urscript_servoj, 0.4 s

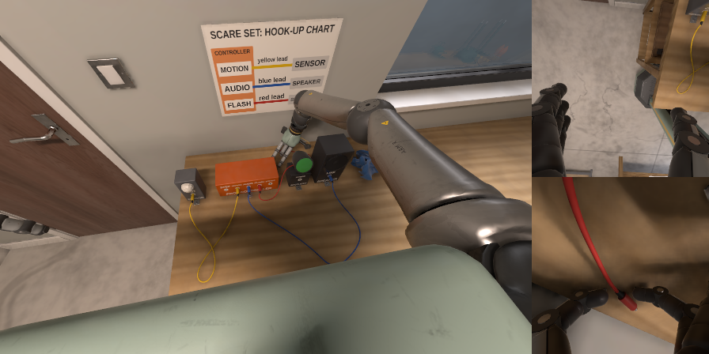R joints 82 16 -117 37 -54 25 -16, 714 -213 2, 10 19 -98, -73 68 6, 27, tips 0 -23 129, 23 102 129, 0 21 131, -23 103 129. L joints 24 129 -14 129 -75 36 -149, 306 469 336, 0 0 -100, 0 -100 0, 126, tips 0 76 145, 23 -74 147, 0 -74 147, -23 -74 147. Torso joints 749. Base. Head -10 55. Camera 125 -11 665, 56 -10 -82, -17 -99 0
servoj([1.4391, 0.2739, -2.0449, 0.6497, -0.9474, 0.4353, -0.2714]) # right
rq_move(201) # right
set_thumb([0.000, -0.023, 0.129]) # right
set_index([0.023, 0.102, 0.129]) # right
set_middle([0.000, 0.021, 0.131]) # right
set_ring([-0.023, 0.103, 0.129]) # right
servoj([0.4107, 2.2591, -0.2524, 2.2546, -1.3144, 0.6244, -2.6078]) # left
rq_move(0) # left
set_thumb([0.000, 0.076, 0.145]) # left
set_index([0.023, -0.074, 0.147]) # left
set_middle([0.000, -0.074, 0.147]) # left
set_ring([-0.023, -0.074, 0.147]) # left
set_torso([0.749])
set_base([0.000, 0.000, 0.0000])
set_head([-0.1720, 0.9611])

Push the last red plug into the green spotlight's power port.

servoj([1.4385, 0.2729, -2.0455, 0.6476, -0.9469, 0.4372, -0.2719]) # right
rq_move(227) # right
set_thumb([0.000, -0.017, 0.129]) # right
set_middle([0.000, 0.013, 0.131]) # right
set_ring([-0.023, 0.102, 0.130]) # right
set_base([0.000, 0.000, 0.0002])
